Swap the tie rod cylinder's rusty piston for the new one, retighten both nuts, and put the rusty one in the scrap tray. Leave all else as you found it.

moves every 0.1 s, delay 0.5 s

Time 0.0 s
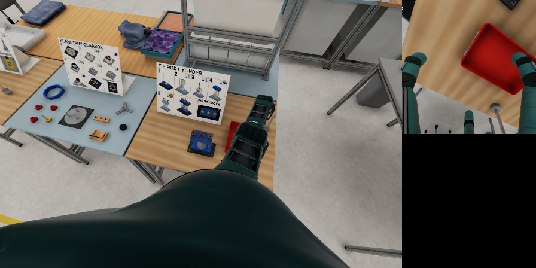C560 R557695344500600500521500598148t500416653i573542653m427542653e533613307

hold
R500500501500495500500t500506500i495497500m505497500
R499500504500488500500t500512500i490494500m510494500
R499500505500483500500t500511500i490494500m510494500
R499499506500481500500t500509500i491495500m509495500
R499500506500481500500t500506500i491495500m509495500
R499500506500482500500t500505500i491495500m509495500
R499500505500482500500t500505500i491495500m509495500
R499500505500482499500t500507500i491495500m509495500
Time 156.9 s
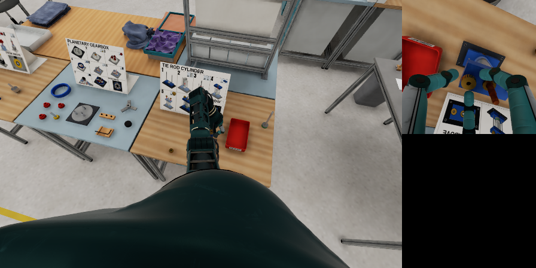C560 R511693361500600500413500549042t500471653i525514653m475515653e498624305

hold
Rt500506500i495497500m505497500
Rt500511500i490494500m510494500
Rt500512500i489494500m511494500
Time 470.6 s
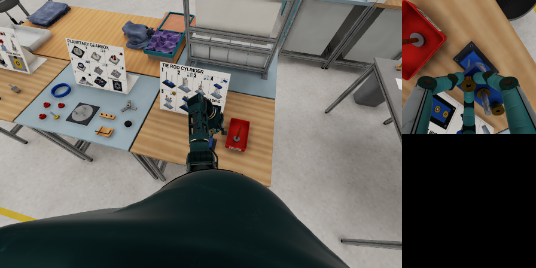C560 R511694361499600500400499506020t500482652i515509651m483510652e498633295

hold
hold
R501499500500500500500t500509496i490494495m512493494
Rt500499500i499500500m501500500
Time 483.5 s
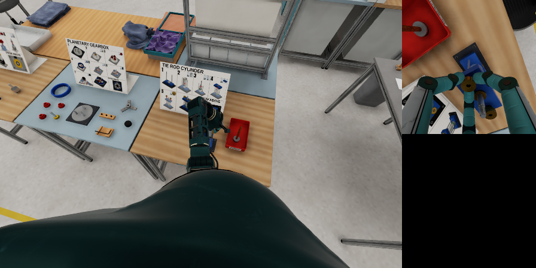C560 R511693361500600500402500481020t500482652i514508651m482510652e498635292

R501499501500529500500
R501499501500527500500
R501499501500517500500
hold
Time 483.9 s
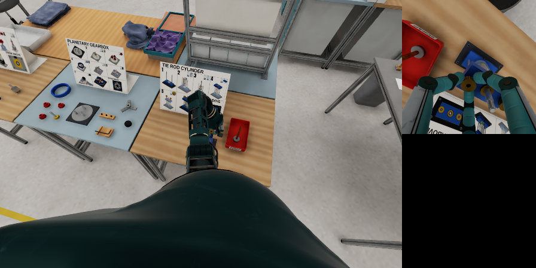C560 R511694361500600500403500525020t500482652i515508651m482510652e497629300

R501499501500501501500
hold
hold
Rt500514493i484491491m518489490
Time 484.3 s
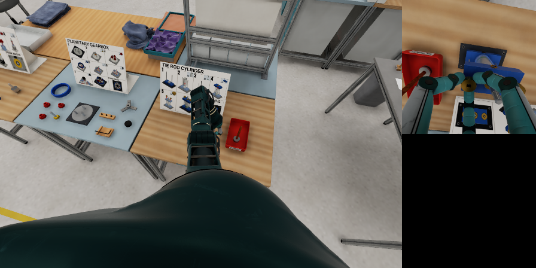C560 R511694361501600500424500565020t500483652i514508651m482510652e499620309

Rt500505498i494497497m507496497
Rt500499500i501500500m499500500
Rt500499500
Rt500498500i501501500m498501500
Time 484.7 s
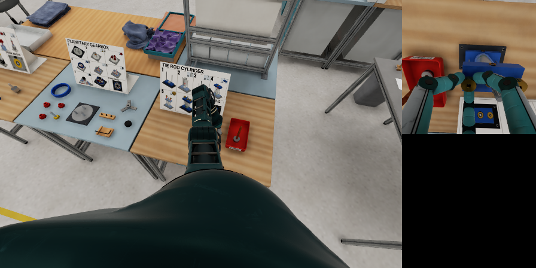C560 R511694361500600500425500567020t500482652i515509652m482510652e499620309

R501500500m498501500
Rt500494500i505503500m495503500
Rt500491500i508505499m494504500
Ri509505500m496503500
Ri505503500
R500500500500499500500
R500498500500492500500
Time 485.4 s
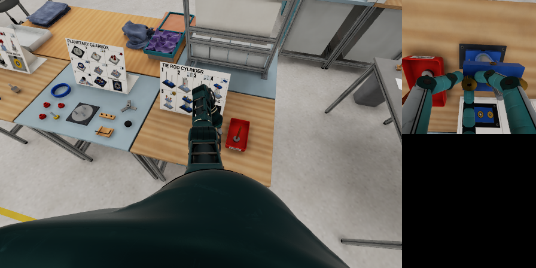C560 R511693361500600500425500567027t500480652i518510652m480512652e499620309

R499497499500483500500
R499498500500467500500
R500500500500453500500
R500500499500447500500
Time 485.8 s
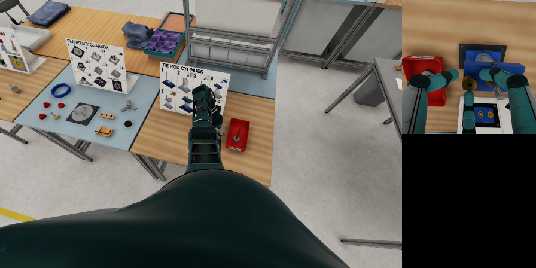C560 R511693361500600500425500567042t500471653i526515652m475514652e499620309

R500500499500448499500
R500501499501460499500
R500503500501475500500
R500503500500488500500
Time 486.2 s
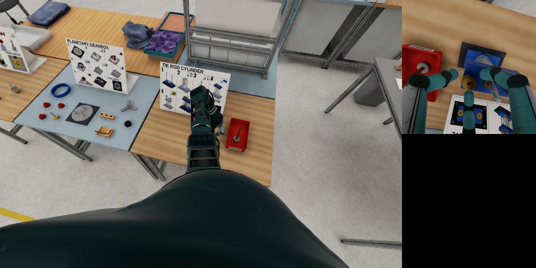C560 R511693361500600500410500544042t500471652i526515652m475514652e498625304

hold
R500500500
hold
Rt500503500i498499500m502499500
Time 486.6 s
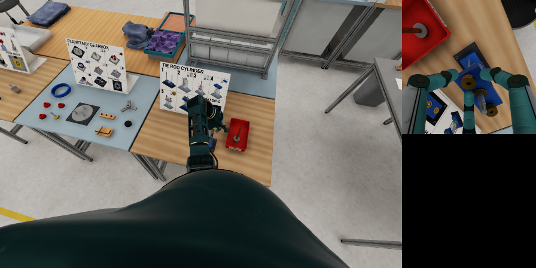C560 R511693361500600500405500470042t500471652i526515652m475514652e498636290

Rt500508500i494496500m507496500
Rt500512500i490494500m510494500
Rt500511500i490494500m510494500
Rt500505500i496498500m504497500
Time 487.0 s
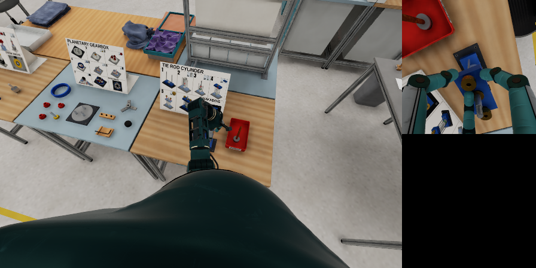C560 R511693361500600500407500464042t500471652i526515652m475514652e498637289

Rt500500499i496498500m499500499
Rt500506497i495497497m507496496
Rt500514493i486492492m517490491
Rt500519491i480489488m523486487
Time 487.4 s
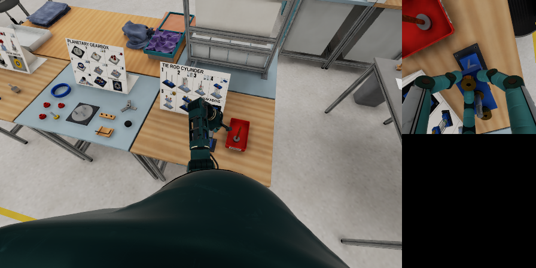C560 R511693361500600500407500464024t500481653i518510652m482510653e498637289

Rt500516493i485491491m519489490
R500500500500502500500t500515493
R500499500500512500500
R500499500500523500500
R500500500500528500500
R500500500500529500500
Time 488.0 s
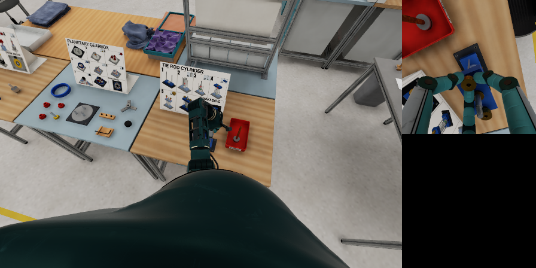C560 R511693361500600500407500464020t500482652i515509651m483510652e498637289

R500499500500530500500
R500500500500530500500
R500500500500529500500
R500499500500529500500
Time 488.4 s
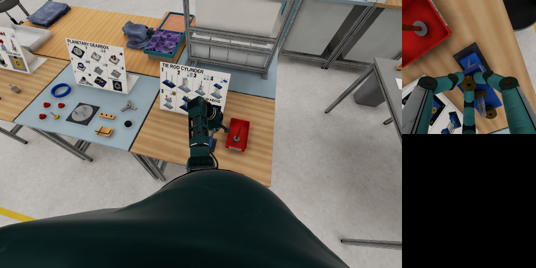C560 R511693361500600500402500481020t500482652i515509651m483510652e498635292

R501500501499529500500
R501500500499527501500
R501499500500517500500t500515493i484491491m519488489
R501499500500506500500t500517492i481489489m521487488
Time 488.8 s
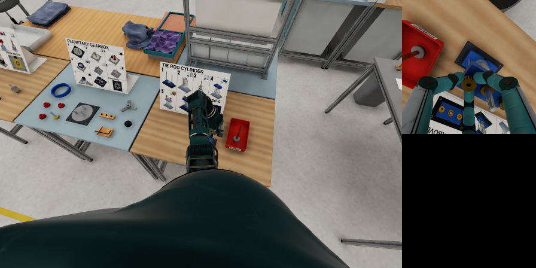C560 R511693361500600500405500530020t500482652i515509651m483510652e498627302

Rt500519491i479488487m523486486
Rt500517491i481489488m521487487
Rt500511495i488493494m514491493
Rt500504498i496498498m505497498
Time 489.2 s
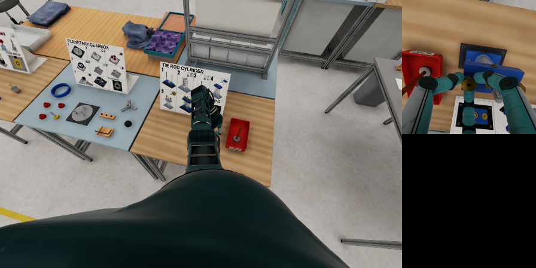C560 R511693361500600500422500563020t500482652i515509652m483510652e499621308

Rt500499500i501500500m499500500
Rt500499500
Rt500498500i501501500m499501500
Rt500498500i501501500m498501500
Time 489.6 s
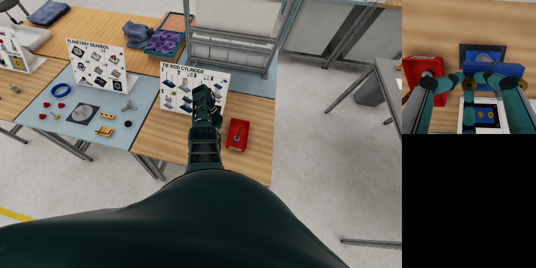C560 R511693361500600500426500567022t500481652i517510652m483510653e499619309

Rt500494500i504503500m495503500
Rt500491500i509505500m493504500
Ri507504500
Ri504502500
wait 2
R500500500500499500500
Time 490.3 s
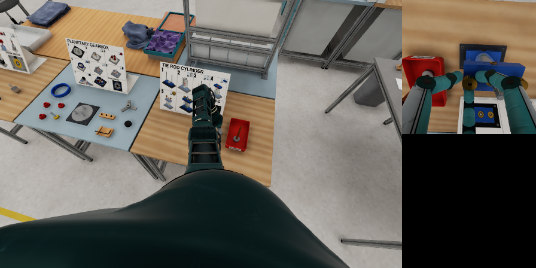C560 R511693361500600500426500567030t500477653i520511652m479512653e499620309

R500499500500492500500
R500498500500483500500
R500498500500467500500
R499499500500453500500
R499500499500446500500
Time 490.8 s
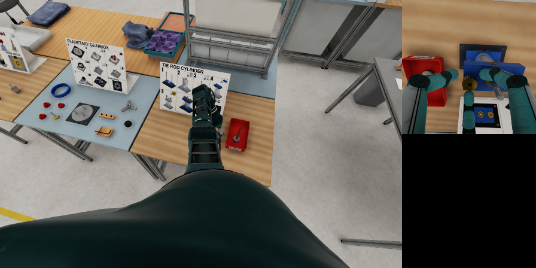C560 R511693361500600500425500567042t500471653i525515652m474515653e499620309

R500500499501448500500
R501501499501461500500
R501503499500475499500
R500502500500488500500
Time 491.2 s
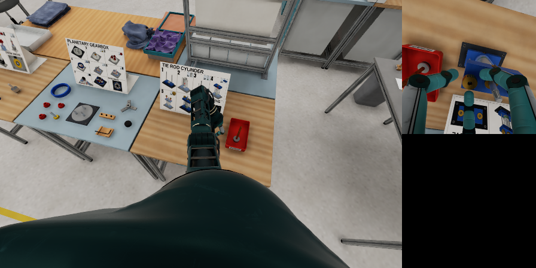C560 R511693361500600500406500535042t500471653i525515652m474515653e497628301

hold
hold
hold
Rt500503500i498499500m503498500
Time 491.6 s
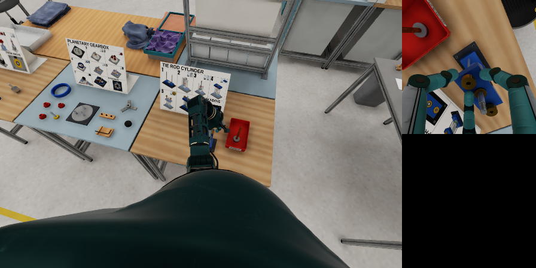C560 R511693361500600500405500470042t500471653i525515652m474515653e498636290

Rt500509500i493496500m508495500
Rt500512500i490494500m511494500
Rt500512500i490494500m511494500
Rt500505498i494497498m507496497
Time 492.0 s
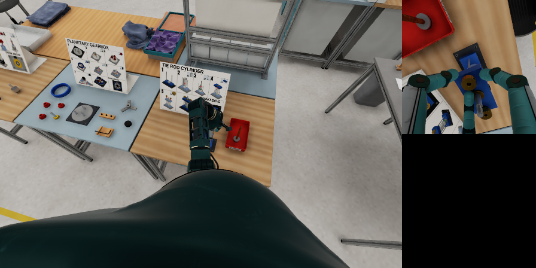C560 R511693361500600500407500464042t500471653i525515652m474515653e498637289

Rt500517490i480488487m523487485
R500501499500502500500t500523485i473484479m530483477
R500500500500512500500t500522487i475486482m528484480
R500499499500523500500t500524486i473484480m530482477
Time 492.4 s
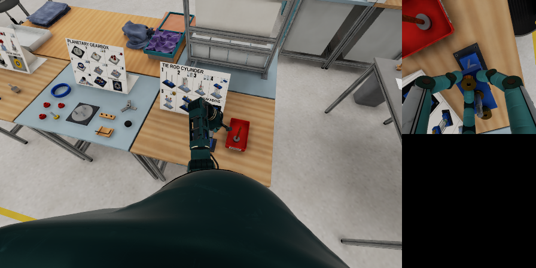C560 R511693361500600500407500464025t500480653i518511653m482511653e498637289

R500499500500528500500
R500499500500529500500i472484480m531482476
R500499500500529500500
R500499500499529500500
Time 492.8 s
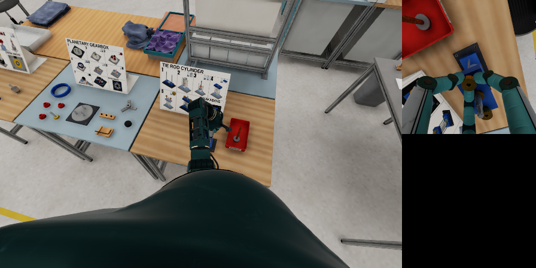C560 R511693361500600500404500471019t500482651i515509651m484509652e498636290

R501499500499529500500
R501499500500529500500
R501499500500529500500
R501499500500527500500t500527483i469482475m534480472
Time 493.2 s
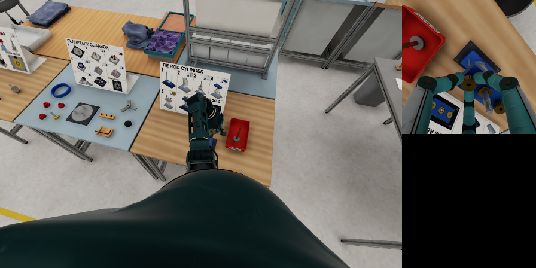C560 R511694361500600501400500508019t500483651i515509651m484509652e497632296

R501499499500517500500t500531480i465480470m538478467
Rt500533476i462478465m540476461
R501499500499501500500
Rt500533477
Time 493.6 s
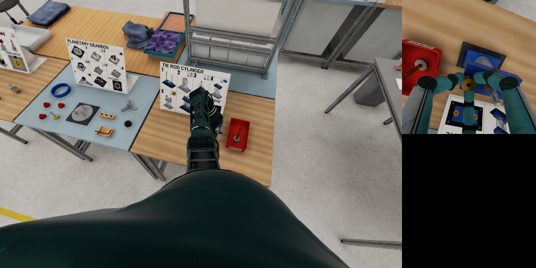C560 R511694361500600500416500554019t500483651i515509651m484509652e499623306

Rt500531480i464479469m538477465
Rt500523486i472484479m530482477
Rt500508496i489494495m512493494
Rt500499500i500500501m500500501
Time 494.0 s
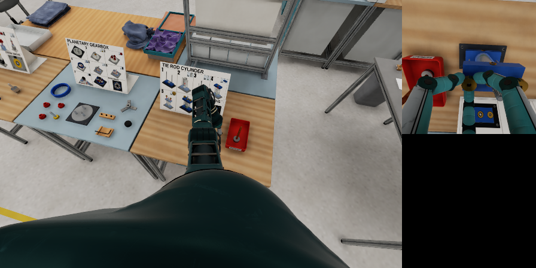C560 R511694361500600500425500567018t500483651i515509651m484509652e499620308

Rt500499500i501500500m499500500
R501499499t500499499i501501499m499501499
Rt500499499i501501499m499501499
Rt500494500i504502499m495503499
Rt500492501i507504500m492505500
Rt500492502i508504501m493504501
